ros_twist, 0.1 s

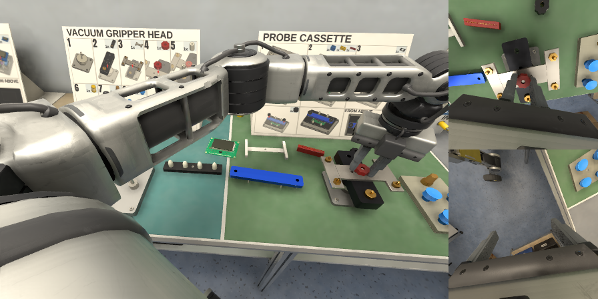R 351 -370 206, 0 0 -100, 97 24 0, 110. L 511 -39 88, 0 0 -100, 11 -99 0, 26. Base. Head 36 46. Camera 105 48 429, 56 41 -72, 59 -80 0

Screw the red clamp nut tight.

right_twist: {linear: {x: 0.000, y: 0.000, z: 0.000}, angular: {x: 0.00, y: 0.00, z: 0.00}}
right_gripper: {position: 0.110}
left_twist: {linear: {x: 0.000, y: 0.000, z: 0.000}, angular: {x: 0.00, y: 0.00, z: -1.96}}
left_gripper: {position: 0.000}
cmd_vel: {linear: {x: 0.000, y: 0.000}, angular: {z: 0.00}}
head: {pan: 0.00, tilt: 0.00}
